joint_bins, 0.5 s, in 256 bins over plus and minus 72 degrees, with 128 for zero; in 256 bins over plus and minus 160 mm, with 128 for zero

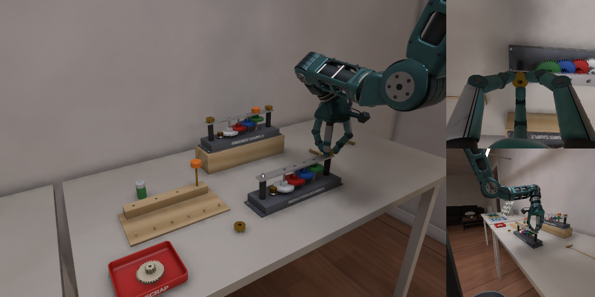R joints -2 10 87 -39 -111 -75, 412 -57 907, 0 -1 -100, 39 92 -1, 20, tips 0 -19 152, 16 9 151, -15 9 151. Torso joints 836. Base. Camera -151 546 1257, 83 -39 -40, -44 -90 -3

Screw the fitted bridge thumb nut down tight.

128 128 128 128 128 128 50 128 108 137 148 141 140 107 141 140 128 128 128 128
